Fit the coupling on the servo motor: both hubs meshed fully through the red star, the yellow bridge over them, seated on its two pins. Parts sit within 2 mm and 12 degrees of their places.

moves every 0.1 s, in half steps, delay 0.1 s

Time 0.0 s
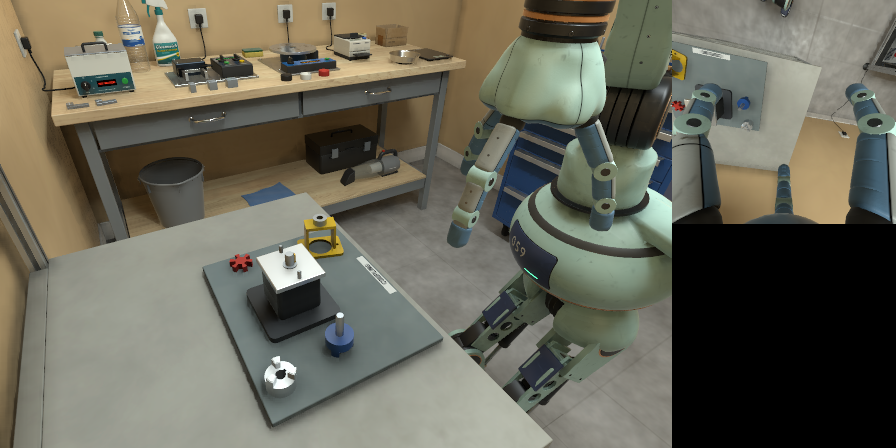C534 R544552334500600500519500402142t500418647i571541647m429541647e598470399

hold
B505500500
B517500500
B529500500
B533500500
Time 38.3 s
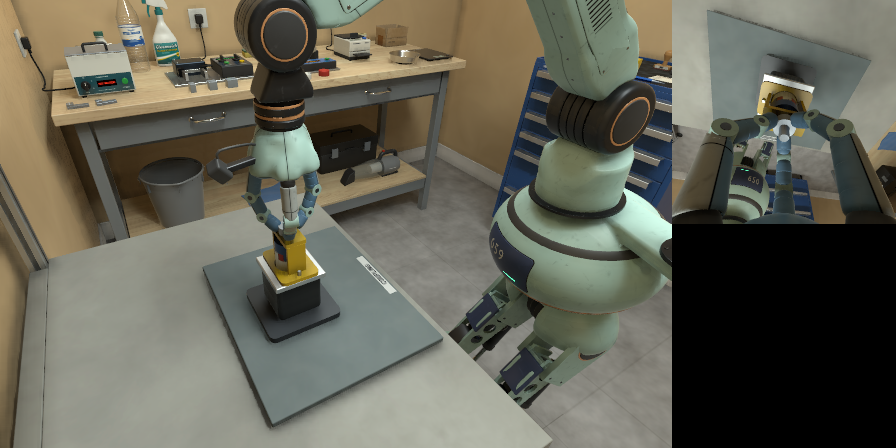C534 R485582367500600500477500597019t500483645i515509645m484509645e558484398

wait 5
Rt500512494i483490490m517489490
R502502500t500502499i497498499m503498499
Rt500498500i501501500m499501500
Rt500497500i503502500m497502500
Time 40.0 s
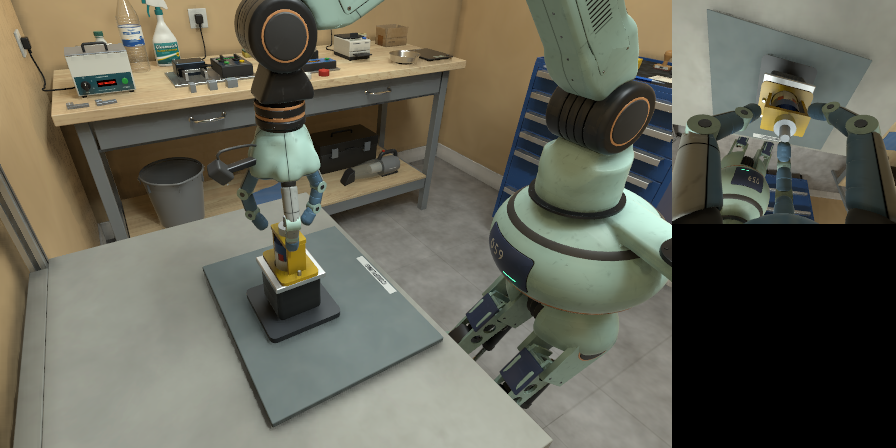C534 R485582367500600500477500597055t500464647i532519647m471517646e558484398

Rt500502500
Ri499499500
hold
R500498500
R500492500
R500478500
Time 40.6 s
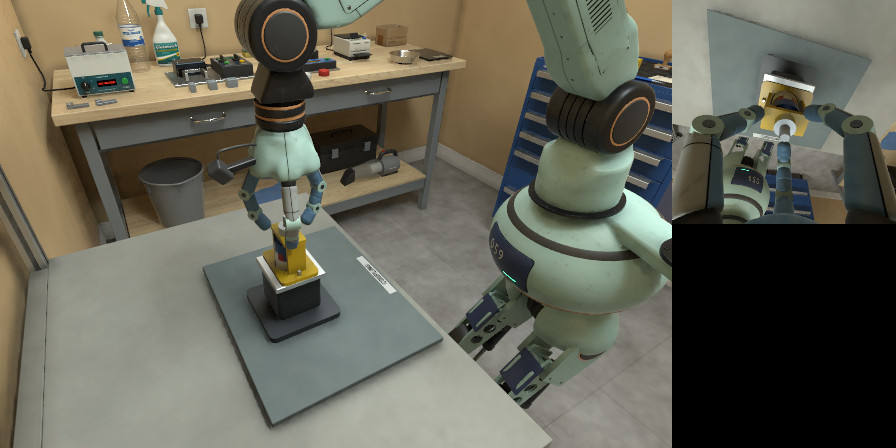C534 R485581367500600500477500597052t500466647i530517646m471517646e558484398

R500458500t500492500i507504500m493504500
R504434501
R513418504t500492500i507504500m492504500
R528414510t500484500i514508500m485508500
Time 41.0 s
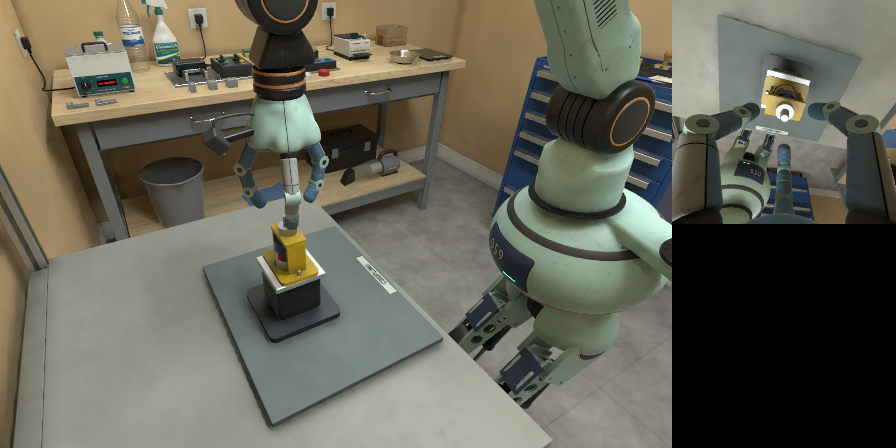C534 R486568367500600500477500597067t500458647i536521646m465520646e563480400

R543422517t500492500i507504500m492504500
R557440523t500487500i512507500m489507500
R560458524i507504500
R547474518
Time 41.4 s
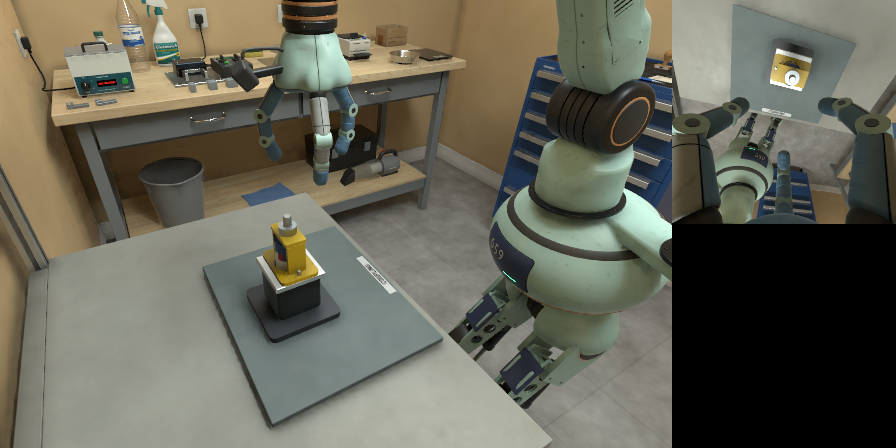C534 R496556371500600500477500597092t500446647i546527647m454527647e572474404

R530488512500500498500
R513498504
hold
R500500500
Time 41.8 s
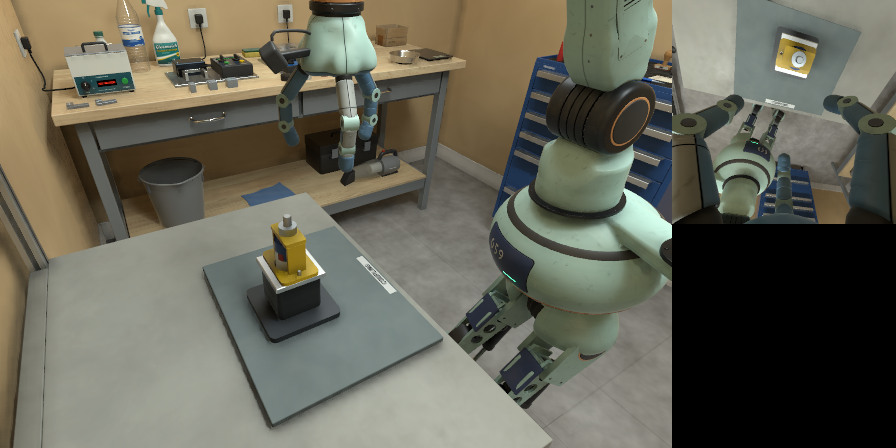C534 R501553373500600500477500597099t500442647i550529647m450529647e579471407

hold
R500500500
hold
hold
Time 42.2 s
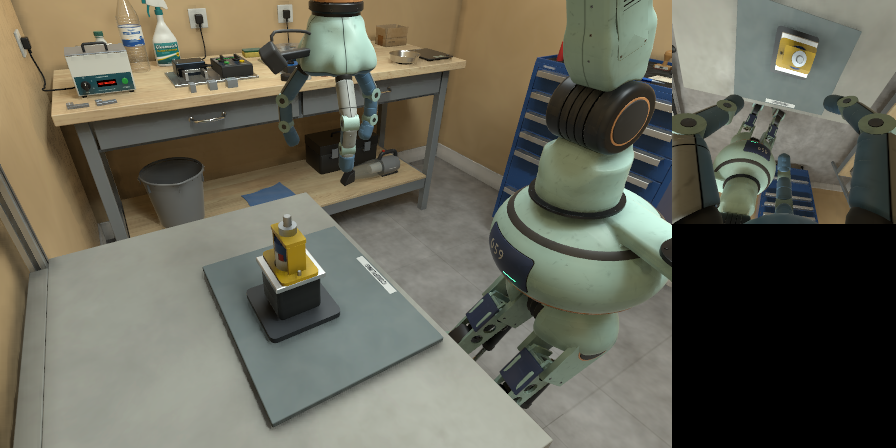C534 R501553373501600500477500597099t500442647i550529647m450529647e579471407

hold
hold
hold
hold
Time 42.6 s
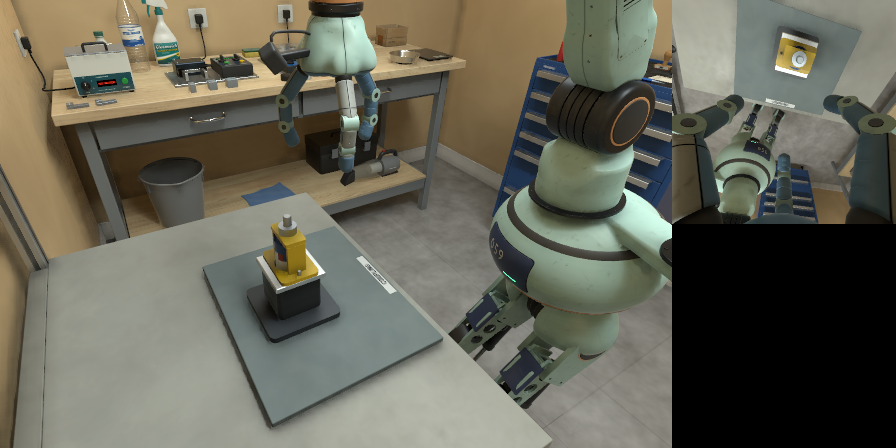C534 R501553373501600500477500597099t500442647i550529647m450529647e578471407

done
